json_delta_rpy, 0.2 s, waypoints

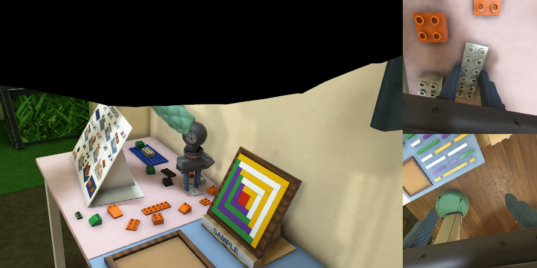R 599 -436 617, 0 0 -100, 0 -100 0, 110. L 819 394 14, 0 0 -100, -99 -16 0, 31. Base. Camera 423 -633 672, 35 86 -38, 93 -35 6

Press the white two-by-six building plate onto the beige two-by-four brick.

{"right": {"position": {"x": 0.5, "y": -0.4, "z": -0.3}, "rotation": {"roll": 0.0, "pitch": -0.1, "yaw": 0.0}}, "left": {"position": {"x": 0.2, "y": -0.1, "z": 0.2}, "rotation": {"roll": -0.1, "pitch": 0.2, "yaw": 0.5}, "grip": 0.00}, "base": {"forward": 0.1, "left": -0.4, "turn_left": 0.0}}
